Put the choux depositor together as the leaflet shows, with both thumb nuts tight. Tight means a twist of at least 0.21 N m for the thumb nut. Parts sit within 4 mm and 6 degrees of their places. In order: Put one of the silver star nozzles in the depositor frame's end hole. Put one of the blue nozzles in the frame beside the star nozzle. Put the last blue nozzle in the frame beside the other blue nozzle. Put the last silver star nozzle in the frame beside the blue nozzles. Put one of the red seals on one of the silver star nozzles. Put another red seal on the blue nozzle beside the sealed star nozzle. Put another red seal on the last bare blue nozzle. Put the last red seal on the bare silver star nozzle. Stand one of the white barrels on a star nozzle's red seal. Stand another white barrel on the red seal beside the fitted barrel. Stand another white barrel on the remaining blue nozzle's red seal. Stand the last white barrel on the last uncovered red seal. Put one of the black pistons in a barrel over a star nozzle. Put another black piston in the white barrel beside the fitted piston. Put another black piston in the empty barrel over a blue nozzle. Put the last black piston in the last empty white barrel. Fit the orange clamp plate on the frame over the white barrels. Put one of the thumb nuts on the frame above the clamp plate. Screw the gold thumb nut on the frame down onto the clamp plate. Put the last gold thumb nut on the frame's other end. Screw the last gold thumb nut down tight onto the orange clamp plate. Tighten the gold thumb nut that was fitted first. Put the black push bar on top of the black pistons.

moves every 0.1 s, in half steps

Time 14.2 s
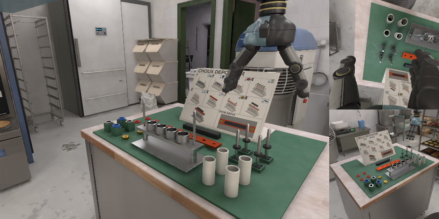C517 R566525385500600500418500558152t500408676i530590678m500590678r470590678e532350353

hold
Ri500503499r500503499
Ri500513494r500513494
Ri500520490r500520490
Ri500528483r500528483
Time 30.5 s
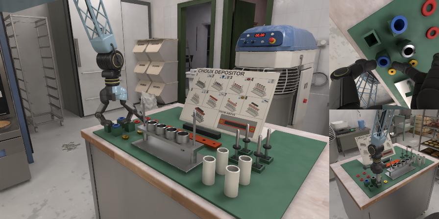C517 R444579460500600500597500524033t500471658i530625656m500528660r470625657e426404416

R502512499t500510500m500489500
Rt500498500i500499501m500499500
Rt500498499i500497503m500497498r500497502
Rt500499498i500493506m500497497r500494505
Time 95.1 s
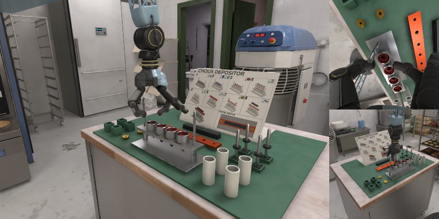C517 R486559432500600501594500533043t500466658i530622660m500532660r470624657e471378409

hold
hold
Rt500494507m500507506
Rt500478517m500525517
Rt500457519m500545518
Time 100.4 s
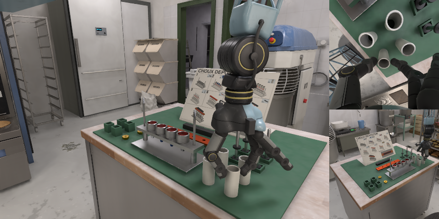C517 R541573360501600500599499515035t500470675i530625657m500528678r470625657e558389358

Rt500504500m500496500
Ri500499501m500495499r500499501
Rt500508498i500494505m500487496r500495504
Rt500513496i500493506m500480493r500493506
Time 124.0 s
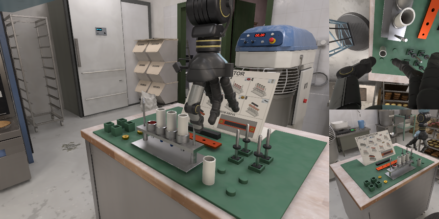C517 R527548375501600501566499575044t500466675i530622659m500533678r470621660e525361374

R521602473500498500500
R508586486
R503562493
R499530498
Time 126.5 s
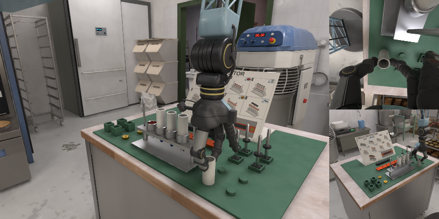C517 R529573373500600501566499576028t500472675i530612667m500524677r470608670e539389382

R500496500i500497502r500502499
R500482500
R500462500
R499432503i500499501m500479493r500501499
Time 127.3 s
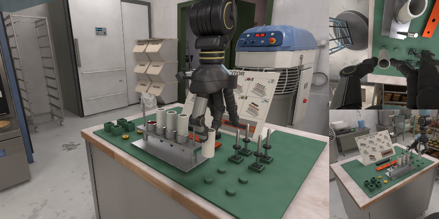C517 R528552374501600501565499576028t500473675i530607671m500524678r470604673e529364374

R476390534
R466398547
R458408557500502500500
R449426569
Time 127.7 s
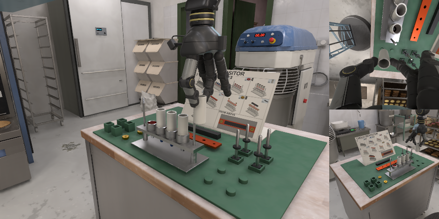C517 R521528383501600501567499575028t500473675i530606672m500524678r470603673e510345368

R442442581498504501500
R436464590498504501500
R432480594500506500500
R432492594500506500500
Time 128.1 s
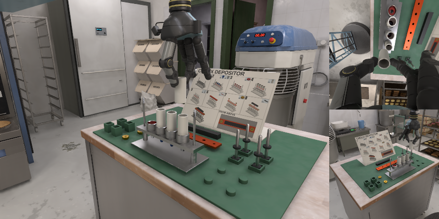C517 R510520398501600500568499573028t500473675i530606672m500524678r470603673e491339373

R433498596500504500500
R433510593500504500500
R433524593
R439548583501504502500
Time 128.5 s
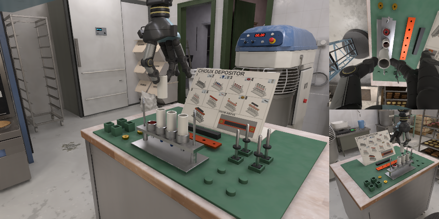C517 R495522419501600500571500570028t500473675i530606672m500524678r470603673e477344383

R448566572
R463588554
R476596536502500499500
R487584517
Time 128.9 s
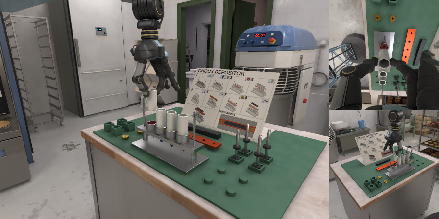C517 R487535430500600500572500569028t500473675i530606672m500524678r470603673e473359397

R494560506
R502530499
R502510499
hold
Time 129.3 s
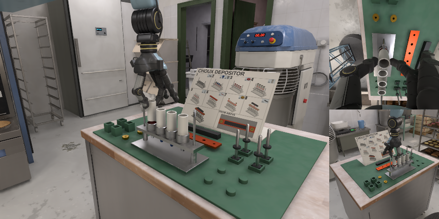C517 R486546432501600500572499569028t500473675i530606672m500524678r470603673e474366402

R499500498
hold
R501502497
R502506496502500499500
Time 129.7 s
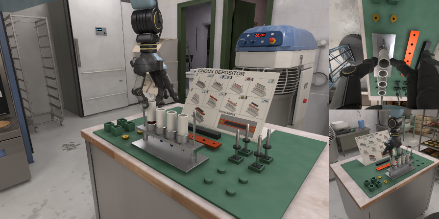C517 R486546432501600500572499569028t500473675i530606672m500524678r470603673e474366402

R501512494
R501518497502500499500
R500520500
R500520500
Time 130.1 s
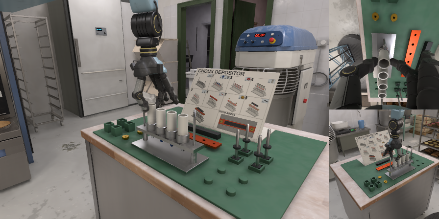C517 R486549431501600501572498569028t500473675i530606672m500524678r470603673e475368404

R500514500
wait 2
R500502500
hold
Rt500510497m500484495r500504498
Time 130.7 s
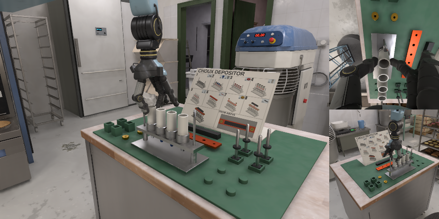C517 R486551431501600501572498569028t500473675i530606672m500524678r470603673e475370404

R500500500t500503499i500501500m500494498r500501499
Rt500499500m500501500r500499500
Rr500499501
Rt500499500i500500501r500496502
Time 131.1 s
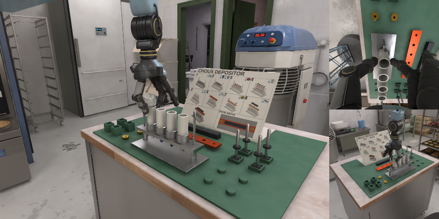C517 R486551431501600501572498569031t500472675i530606671m500526678r470603673e475370404

R502498499t500499500i500498502m500501500
R502494499t500497500i500501499m500503500r500501499
R500474500t500494500i500508494m500506500r500509495
R502454499i500514490r500516490
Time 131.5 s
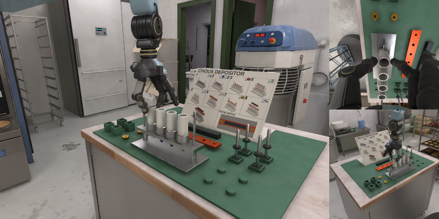C517 R486549431501600501572498569037t500469675i530607671m500529678r470604673e475368403

R515446493t500497500i500513491r500517488
R533452484t500501500i500513490m500498500r500515487
R561466474t500506500m500495500
R584478464t500509500
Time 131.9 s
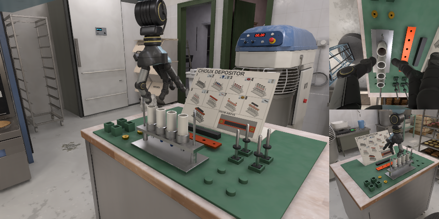C517 R492540429502600502572498569039t500467675i530622659m500530678r470620661e478360397

R596488457500500500500t500504500m500495500
R600494456t500504500m500495500
R600500456502500499500t500504500m500495500
R600504456t500503500i500499501m500496499r500505496
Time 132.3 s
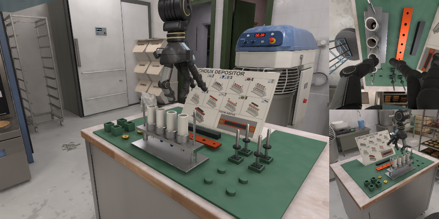C517 R512538420502600502572497569027t500474675i530625657m500524678r470619662e494358391

R600506456501500497500t500500501i500500499m500499500r500505495
R600508456501500497500t500499500i500500499m500499500
R598512458502500496500t500505499i500497502m500491498r500502498
R597516456t500501500i500501500m500500501r500504496
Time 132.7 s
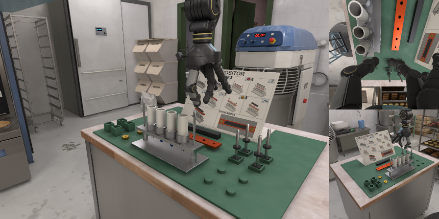C517 R529540413503600503572496569025t500474676i530624657m500522678r470620661e510360384

R597522456t500504499m500496499r500504496
R594528458t500499501m500504501r500505496
R585542463502500499500
R573552469
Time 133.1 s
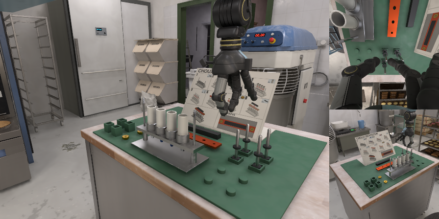C517 R549545404504600503572495569020t500477675i530625657m500519677r470620661e527366377

R548554479r500504496
R524544490
R505524497r500503497
R500508500r500504496
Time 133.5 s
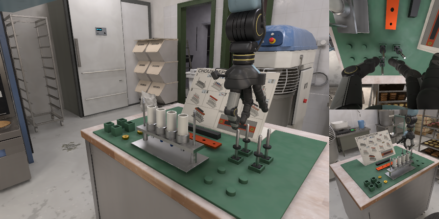C517 R557555400504600504572495569023t500476676i530625657m500521678r470621660e535374377

Rr500503497
hold
R500500500
R498504501
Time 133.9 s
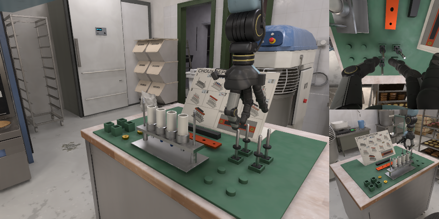C517 R558555401504600504572494569023t500475676i530625657m500521678r470621661e534374377

R497512499r500503497
R497524499
R499534498
R500538500t500504500m500497500r500505495
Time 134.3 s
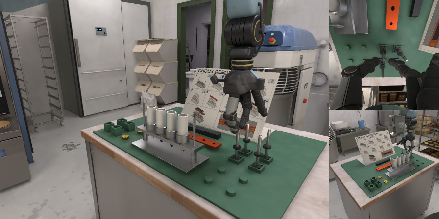C517 R557559401504600504572494569023t500475676i530625657m500521678r470619662e536378378

R500536500t500506500m500496500
R500528500m500495500
R500514500t500506500m500495500
Rt500506500m500495500
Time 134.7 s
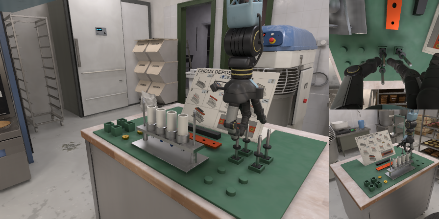C517 R557565401504600504572494569012t500481676i530625657m500517678r470619662e537383380

Rt500506500m500495500
Rt500506500m500495500
Rt500503498m500495498r500505496
Rt500508496i500496503m500487494r500502499
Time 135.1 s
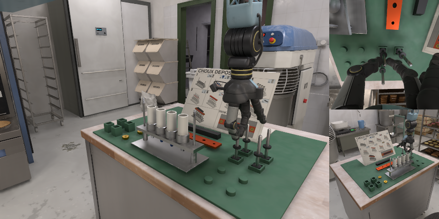C517 R557565401504600504572494569006t500485677i530625657m500515679r470620661e537383380

Rt500513493i500492506m500479489r500497502
Ri500492506m500479490r500492506
Rt500514494i500492506m500479490r500492506
Ri500492506r500492506
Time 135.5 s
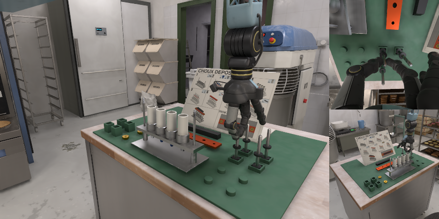C517 R557565401504600504572494569004t500486675i530617663m500513677r470616664e537383380

R500496500i500492505r500492505
R500482500i500492505r500492505
R500464500i500492505r500492505
R497438499i500492505r500492505
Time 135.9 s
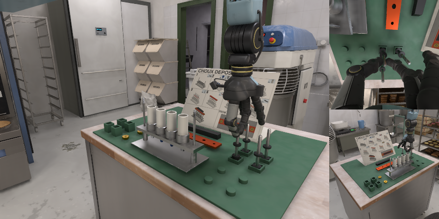C517 R557563401504600504572494569004t500486675i530607670m500513677r470606671e536380379

R493416500i500492505
R484400501i500493504
R472396501
R457400503
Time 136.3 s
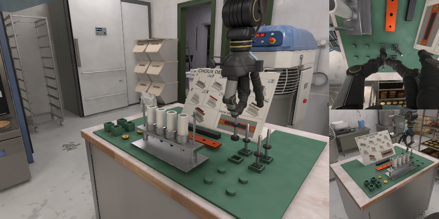C517 R555546401504600505572493569004t500486675i530598675m500513677r470600675e528363374

R444410504
R428422505
R414436506
R403452506
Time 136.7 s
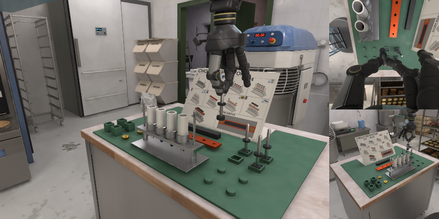C517 R541527401505600505572493569004t500486675i530597676m500513677r470599675e513348370

R398466507
R397480505
R400488506
R420496505
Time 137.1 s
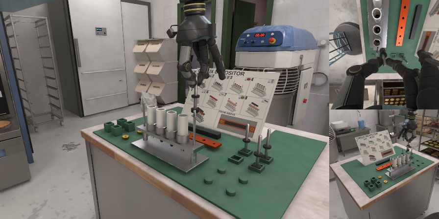C517 R520522403505600504572494569004t500486675i530597676m500513677r470599675e497342373

R444502504
R473504503
hold
hold
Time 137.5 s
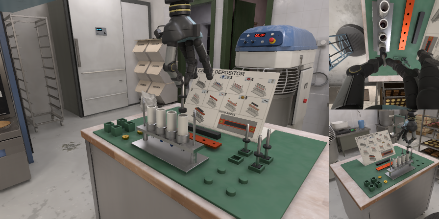C517 R512522403505600504572494569004t500486675i530597676m500513677r470599675e492341375

hold
hold
R500506500
R501514502502500499500
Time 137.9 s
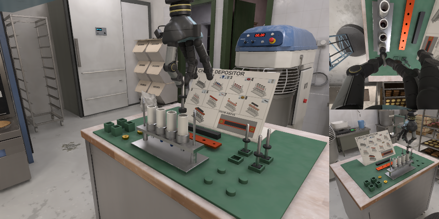C517 R513522403504600504572494569004t500486675i530597676m500513677r470599675e493342375

R503520501
R501522502
R500528500
R499536498
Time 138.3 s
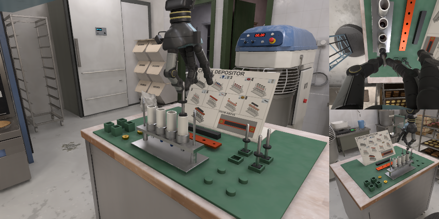C517 R513527403505600505572493569004t500486675i530597676m500513677r470599675e495345378

R500544500
R500548500
R502548499
R501546497
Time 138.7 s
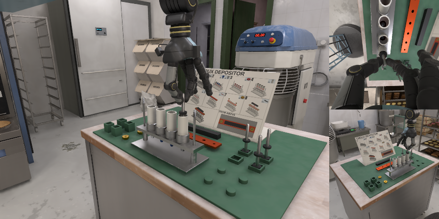C517 R513535403505600505572494569004t500486675i530597676m500513677r470599675e499353384

R499540498
R499532498
hold
R499506498
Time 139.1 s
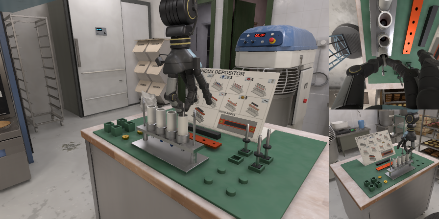C517 R513543403505600505572493569004t500486675i530597676m500513677r470599675e502359388

hold
hold
hold
R500498500t500507498m500489496
